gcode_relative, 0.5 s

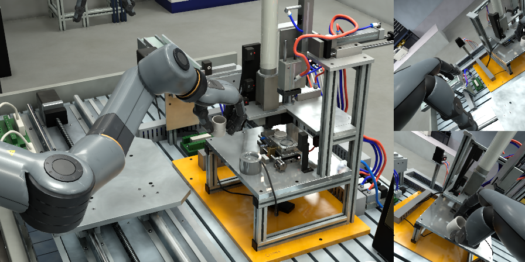R 708 -60 151, 15 21 -97, 99 3 16, 22, tips 16 25 123, 25 65 125, 6 63 125, -14 57 121. L 565 222 325, 0 0 -100, -100 0 0, 96, tips 17 13 122, 29 -106 123, 6 -107 125, -18 -107 121. Camera 205 -1131 760, 34 81 -47, 92 -40 -2

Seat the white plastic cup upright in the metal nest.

T1 G91 G1 X39.2 Y-55.5 Z-14.1 A0.9 B0.2 C-1.8 S6.7
T1 M100 (thumb) 1.1 3.7 -1.6
T1 M100 (index) 0.0 -2.8 -1.0
T1 M100 (middle) 0.0 -1.2 0.3
